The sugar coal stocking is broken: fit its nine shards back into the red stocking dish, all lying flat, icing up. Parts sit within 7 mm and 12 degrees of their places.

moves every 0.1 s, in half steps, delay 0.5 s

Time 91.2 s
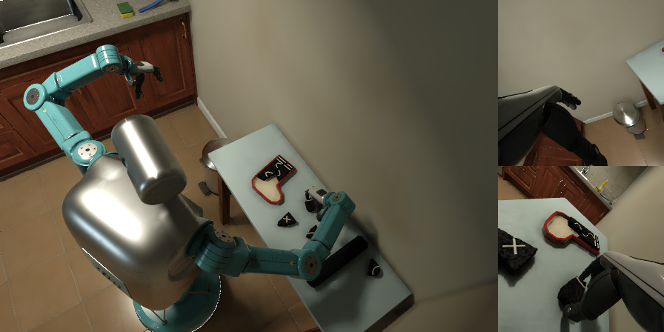C560 R585808387500600500457500590036t515511625i515580626m506544574e556755310 L419732472500600500441500419096t515512623i521394624m504394625e341716436

R500498500m500500497
R500488500
R500474500m500500497
R500454500
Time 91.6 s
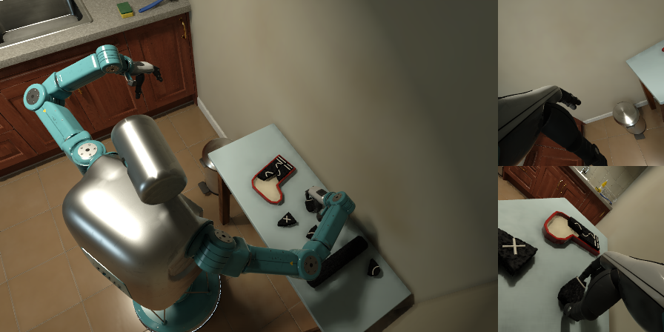C560 R585808387500600500457500590033t515513624i515578625m506544570e556755310 L419732472500600500441500419096t515512623i521394624m504394625e341716436

R500440500500498500500m500500497
R493442502499492502500
R483452508499482502500
R469470516500466500500m500501499
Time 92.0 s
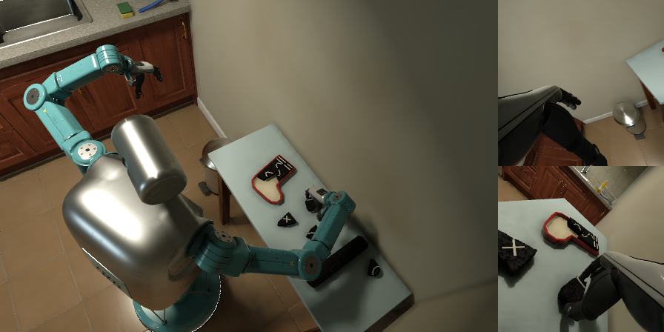C560 R585807387500600500457500590033t515513624i515579625m506544567e557755310 L419732472500600500441500419096t515512623i521394624m504394625e341716436

R454486525500450500500
R440496532500438500500
R432498536500430500500
R428498537500426500500
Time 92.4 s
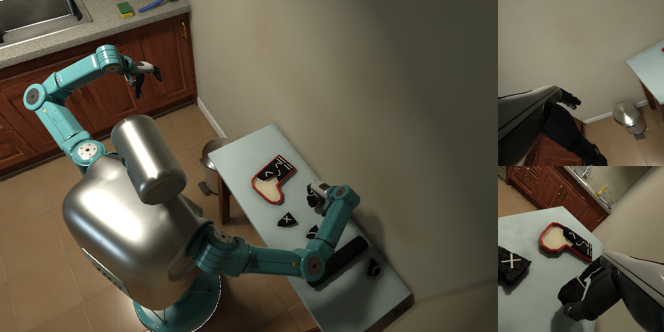C560 R584795387500600500454500589033t515513624i515579625m506544564e558751309 L419732472500600500441500419096t515512623i521394624m504394625e341716436

R428500537500426500500
R428500537500426500500
R430500537498426499500
R428498537498426499500e470474583
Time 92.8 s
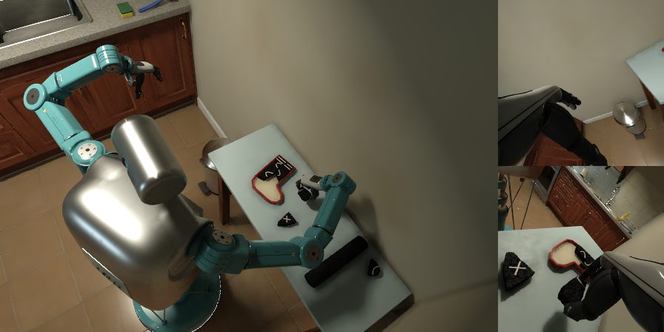C560 R574792393500600501424500564033t515513624i515579625m506545563e558750318 L419732472500600500441500419096t515512623i521394624m504394625e341716436

R430500537500428500500e471464577
R437506533500434500500e467468570
R445514527500444500500e463478562
R460524518500460500500e467488545
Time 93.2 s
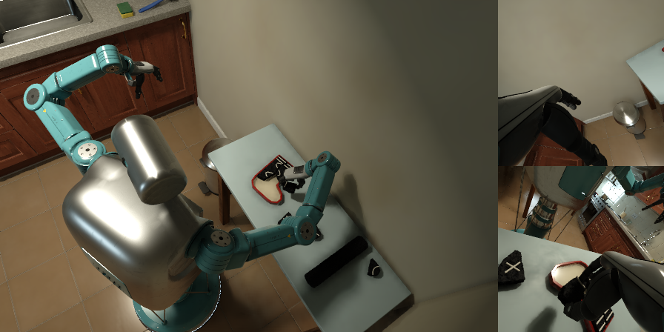C560 R558792401500600501401500514033t515513624i515579625m506545563e554749336 L419732472500600500441500419096t515512623i521394624m504394625e341716436

R476528512500476500500e475498531
R490524506500488500500
R497514503
R500506500
